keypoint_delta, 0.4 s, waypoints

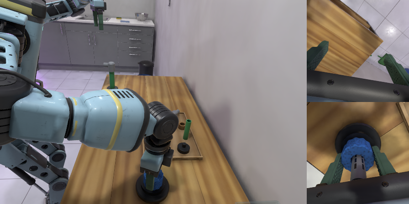R 32 465 360, 1 100 0, 33 -1 94, 55. L -281 161 1051, 0 100 0, -45 0 89, 110. Base. Camera 518, 3 50 86, 100 -7 0

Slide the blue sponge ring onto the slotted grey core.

R500502500503499509497499491 L500500500 B500500500
